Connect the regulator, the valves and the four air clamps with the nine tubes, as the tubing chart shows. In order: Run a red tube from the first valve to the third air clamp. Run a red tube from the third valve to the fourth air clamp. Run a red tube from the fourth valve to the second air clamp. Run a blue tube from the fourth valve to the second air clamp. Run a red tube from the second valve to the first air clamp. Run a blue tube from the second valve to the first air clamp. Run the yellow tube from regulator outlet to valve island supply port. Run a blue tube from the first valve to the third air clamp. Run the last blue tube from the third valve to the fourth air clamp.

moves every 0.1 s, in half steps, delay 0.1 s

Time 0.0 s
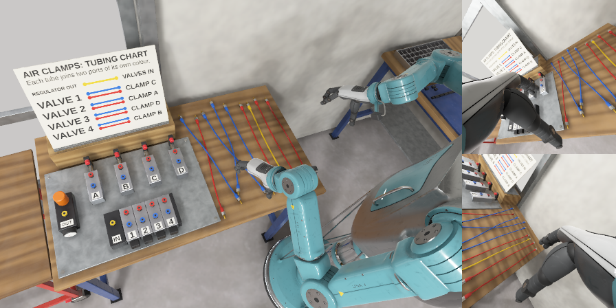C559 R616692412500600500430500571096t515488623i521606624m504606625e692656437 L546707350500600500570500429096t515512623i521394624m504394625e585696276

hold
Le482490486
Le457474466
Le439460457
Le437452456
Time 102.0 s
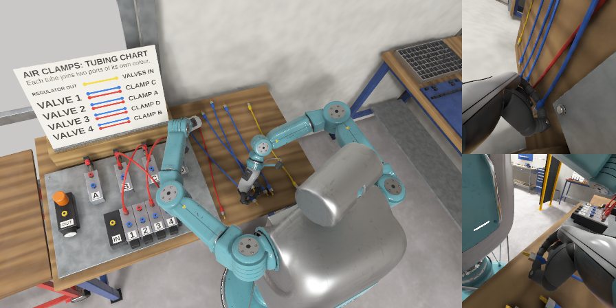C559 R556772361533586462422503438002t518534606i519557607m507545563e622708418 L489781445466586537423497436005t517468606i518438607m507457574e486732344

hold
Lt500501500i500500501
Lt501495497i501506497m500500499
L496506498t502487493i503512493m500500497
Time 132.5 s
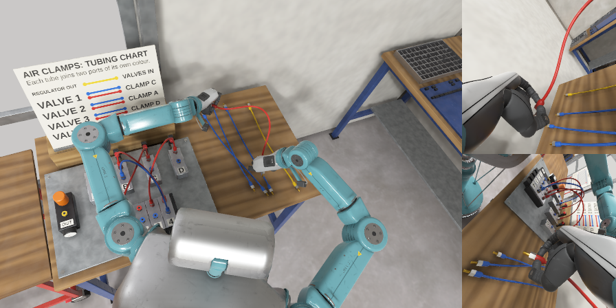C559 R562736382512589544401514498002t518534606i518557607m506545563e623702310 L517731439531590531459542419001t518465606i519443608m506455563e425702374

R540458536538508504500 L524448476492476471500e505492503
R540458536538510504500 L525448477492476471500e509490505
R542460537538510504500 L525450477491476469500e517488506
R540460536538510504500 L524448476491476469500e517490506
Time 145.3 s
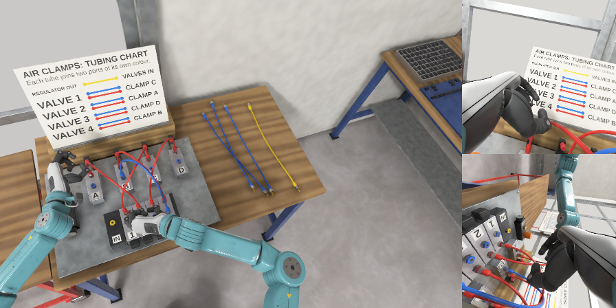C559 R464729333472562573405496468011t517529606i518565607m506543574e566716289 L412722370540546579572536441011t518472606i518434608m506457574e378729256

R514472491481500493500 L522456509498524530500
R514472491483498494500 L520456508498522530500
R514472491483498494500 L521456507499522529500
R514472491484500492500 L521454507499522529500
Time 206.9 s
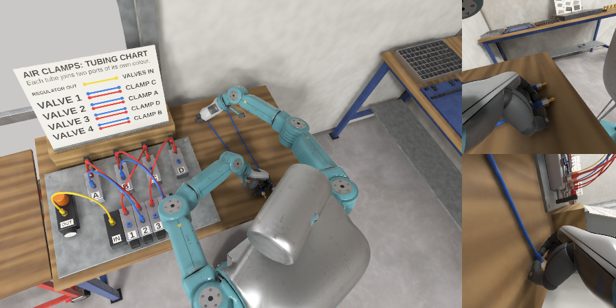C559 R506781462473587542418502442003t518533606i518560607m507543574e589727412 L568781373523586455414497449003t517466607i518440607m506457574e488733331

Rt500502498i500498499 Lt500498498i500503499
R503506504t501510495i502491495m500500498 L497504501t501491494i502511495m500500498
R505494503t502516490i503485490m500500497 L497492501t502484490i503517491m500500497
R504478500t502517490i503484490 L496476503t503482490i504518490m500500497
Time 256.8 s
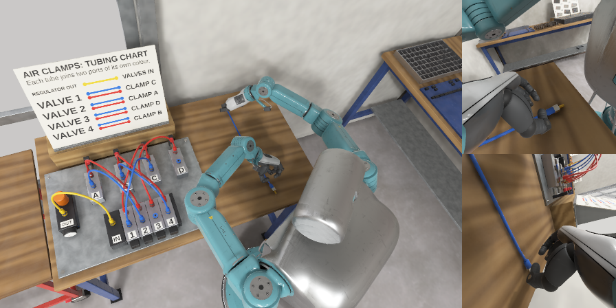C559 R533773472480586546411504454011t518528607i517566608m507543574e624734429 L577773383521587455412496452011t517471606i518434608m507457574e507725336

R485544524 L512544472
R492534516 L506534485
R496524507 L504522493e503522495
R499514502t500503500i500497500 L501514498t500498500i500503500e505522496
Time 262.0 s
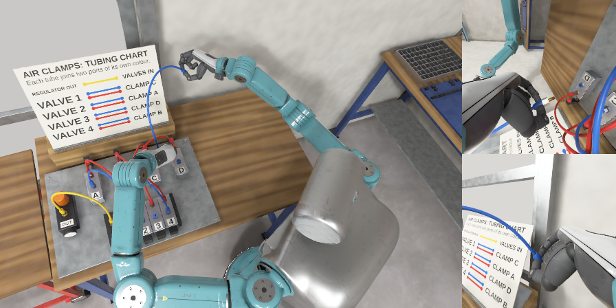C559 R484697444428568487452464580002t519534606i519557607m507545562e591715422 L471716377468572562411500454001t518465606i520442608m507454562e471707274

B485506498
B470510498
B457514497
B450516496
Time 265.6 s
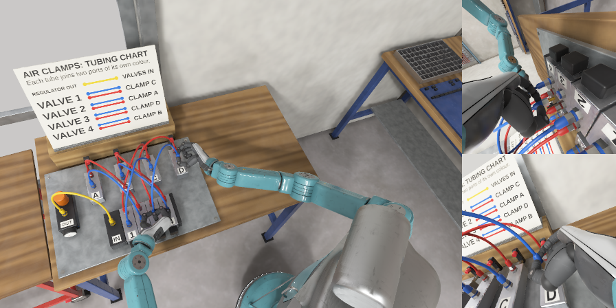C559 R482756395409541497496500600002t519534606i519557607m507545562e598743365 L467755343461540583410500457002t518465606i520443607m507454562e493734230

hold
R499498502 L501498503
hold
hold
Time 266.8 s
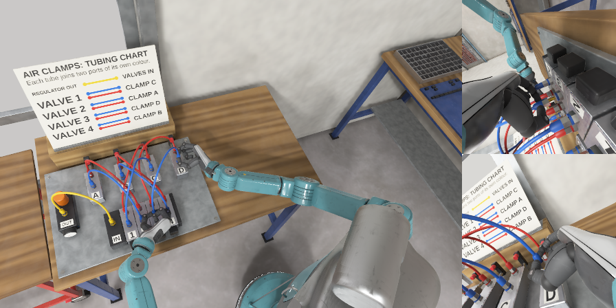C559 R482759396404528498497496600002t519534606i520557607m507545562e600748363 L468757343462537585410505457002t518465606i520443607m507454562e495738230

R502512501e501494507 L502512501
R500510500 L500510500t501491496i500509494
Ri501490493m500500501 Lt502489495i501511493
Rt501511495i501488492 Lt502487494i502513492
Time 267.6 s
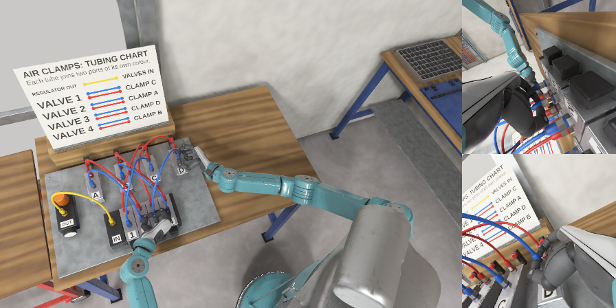C559 R482760396404528498497496600002t519534606i520557607m507545563e600747364 L468758343462536585410505457001t517465606i519443607m507454562e495738230

R500512500t502518490 L498510499
R500514500 L498514499
R500514500 L498516499
R500516500 L498516499
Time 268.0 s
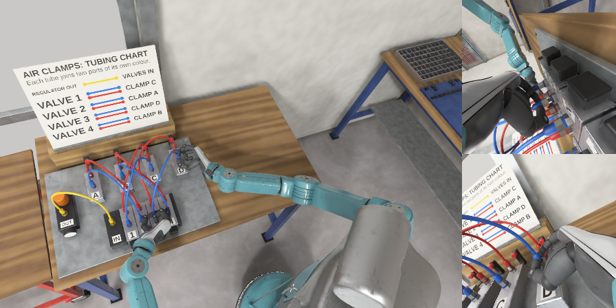C559 R482760396404528498497496600001t519535606i519557607m507545563e600747364 L468759343462536585410505457001t517465606i519443607m507454562e495739230

R500520500 L498518499
R500522500 L498520499
R500524500e501500503 L498524499
R500526500e502498505 L498526499
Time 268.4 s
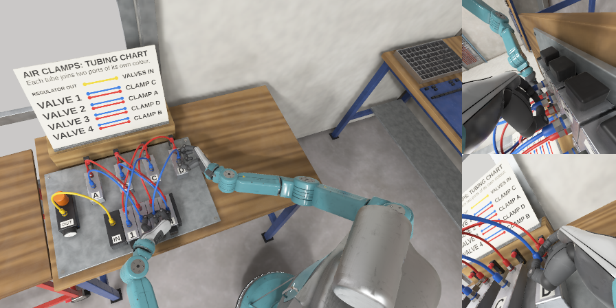C559 R482761396404527498496496600001t520535606i519557607m507545563e600747363 L468760343462536585410506457001t517465606i519443607m507454562e495740230

R502526501e501500503 L498526499
Rt500517492
R502518501
hold
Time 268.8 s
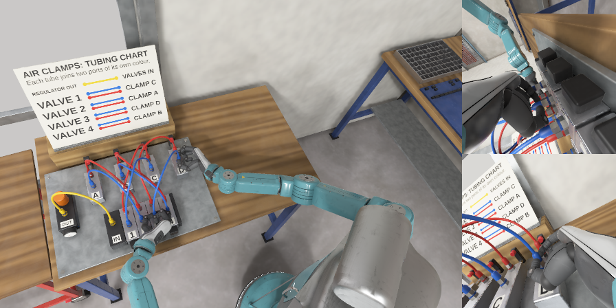C559 R482762396404528498496495600001t520535606i519557608m507545563e599746364 L468761343462536585410506457001t517464606i518443607m507454562e496740231

hold
R502514501 L498512499
R500508500 L498506499
R500502500 L498502499
R501498498i504481485 L498496499
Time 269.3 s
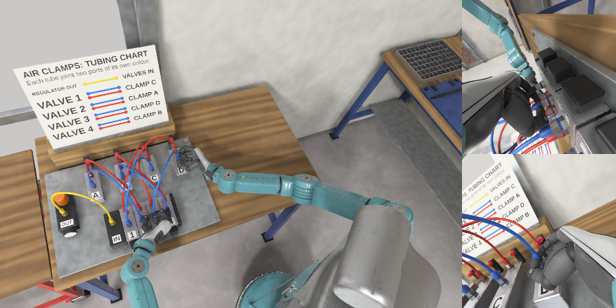C559 R482762396404528498497496600001t520535606i519557608m507545563e600746364 L468761343462537585410505457001t517465606i519443607m507454562e495740230

R501498498
R501498498 L499496497t503483491i504517489
Lt503482490i504518488
Lt503481489
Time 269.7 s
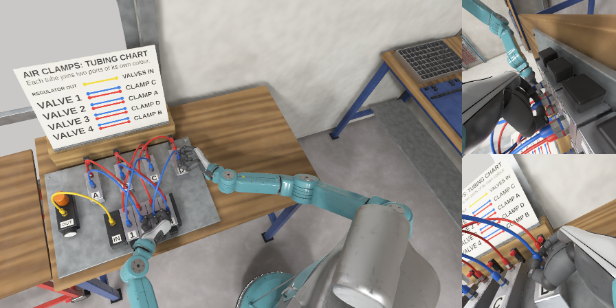C559 R482762396404528498497496600001t519535606i518557608m507545563e600746365 L468761343462537585410505457001t518464606i518443607m507454562e495739230

hold
R500500500t500509496i502489493 L498500499t501490495i502510494e496492498
R500504500t501500500i500499500 L500504500t500501500i500501500e496494498
Rt500499500i500501500 L500506500i500499500e500498500
Rt500498500i500502500 L500506500498500499500t500502500i500499500e502502501
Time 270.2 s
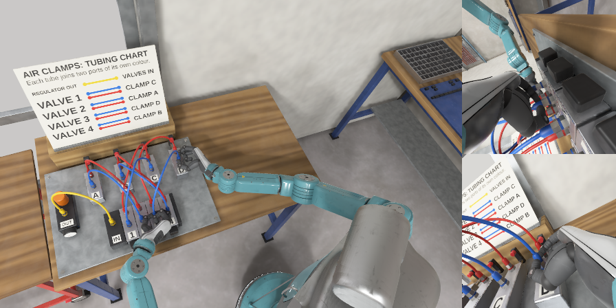C559 R482762396404528498497496600002t519534607i518558608m507545563e600746364 L468761343462536585410505457002t517465606i518442608m507454562e495739230

Rt500498500i500502500 Lt501502500i500498500
R499504502t500497501i500503500 Lt501504501i500498499
Rt500497501 Lt501504501i500497499
Rt500499500i500503500m500500501 Lt500505501
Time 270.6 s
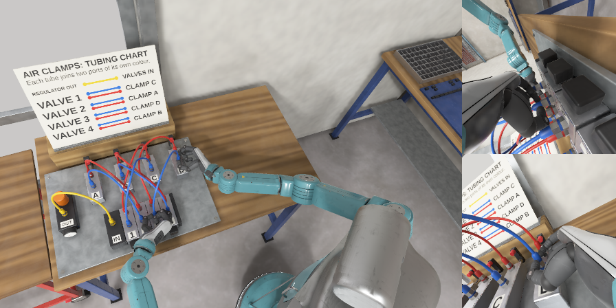C559 R482763396404528498497496600007t520531607i518561608m507545563e600746364 L468761343462537585410505457004t518466606i518440607m507454562e495739230

R504490502t499500499m500499505 L499492497
R511472501m500498507 L503474490t500505501i499497501
R524452501t498500500m500498507 L507450481t500505501
R536438500t499500500m499500506 L514436469t500502500i500500501
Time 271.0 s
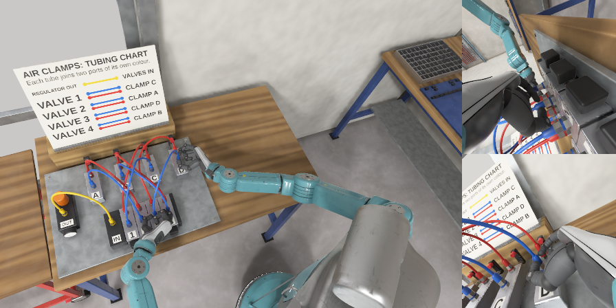C559 R485757396404528498497496600007t519531606i518563608m507543569e603746368 L469756341461537584410505457010t518471607i518437607m507454562e494736227

R545428501t499497500i499502500m499500505e542490549 L520426461i500498500m500501505
R548420498e542482549 L522418457i500498500m500501506
R552418486m500500502e539482543 L524416463
R553418471e533486533 L525420473m500500506
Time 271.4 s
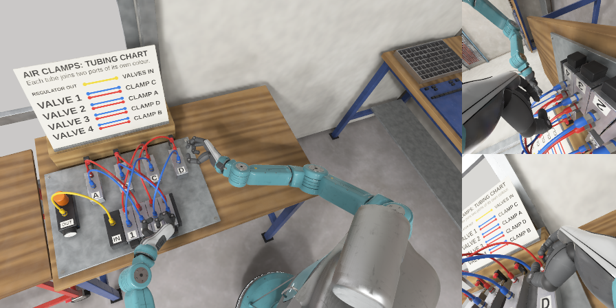C559 R493743396404528498497496600011t518528606i517565608m506543574e612744377 L472741333461537584410505457011t518472606i518435607m507455567e494726217

R551420459e525486526 L528424481m500500505
R549420453e517484520 L528426485m500501505
R550422451e511482517 L529424488
R551422450e503478515 L529424488
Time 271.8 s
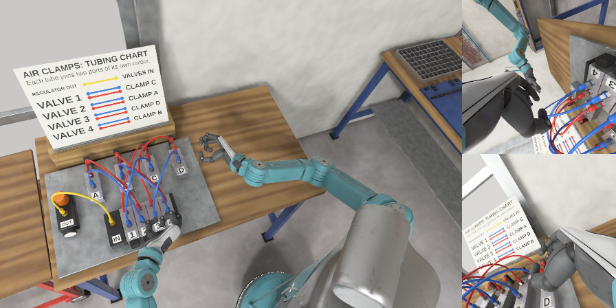C559 R504726387404528498497496600012t518528606i517565608m506543574e616741382 L478725329461537584410505457011t518472606i518435607m507456573e494719212

R552422452e498476512 L529424488
R550420451e493472510 L528424485
R550420451e485466508 L530424486
R551420450e479462505 L529424488
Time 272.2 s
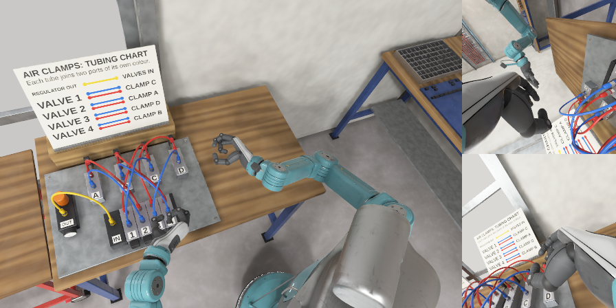C559 R517708375404528498497496600012t518528606i517565608m506543574e615735384 L485706326462537585410505457011t518472606i518435607m507457574e493713211

R538438461 L521442490
R519468481 L510470494
R503492495500500500500 L503494499
hold
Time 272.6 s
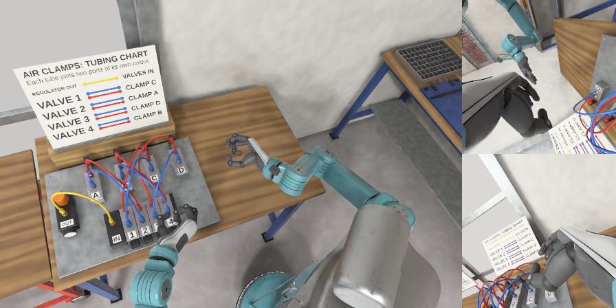C559 R522700370404529498497496600012t518528606i517565608m506543574e612731385 L488699324462537585410505457011t518472606i518435607m507457574e493711212

hold
hold
hold
hold
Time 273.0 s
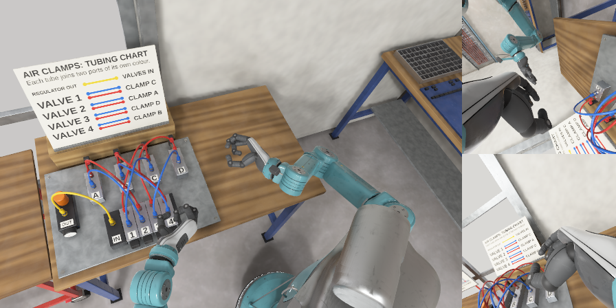C559 R522700370404528498497496600012t518528606i517565608m506543574e612731385 L488699324462537585410505457011t518472606i518435607m507457574e493711212

hold
hold
hold
hold
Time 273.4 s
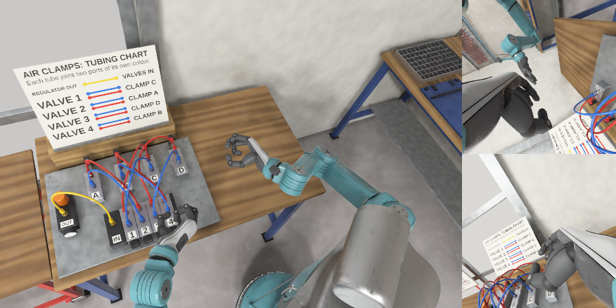C559 R522700370404528498497496600012t518528606i517565608m506543574e612731385 L488699324462537585410505457011t518472606i518435607m507457574e493711212

done
